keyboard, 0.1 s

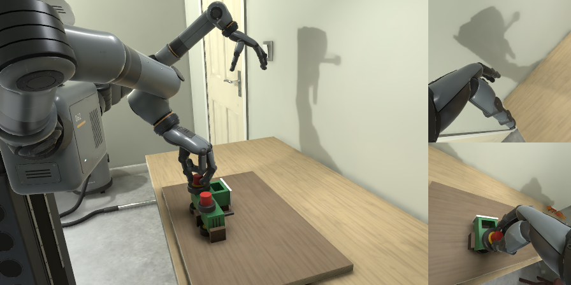R -57 315 687, 0 100 0, 96 0 -27, 19, tips 16 29 124, 25 65 125, 6 62 124, -13 40 66. L 121 98 1162, 0 100 0, -100 0 -7, 96, tips 17 13 122, 29 -106 123, 6 -107 125, -18 -107 121. Camera 428, -2 32 95, 100 5 0

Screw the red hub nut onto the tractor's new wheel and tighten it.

R> d1 f1 e10 x18 thumb 1 9 -4 index 0 -5 -2 middle 0 -4 -2 ring 0 0 -1
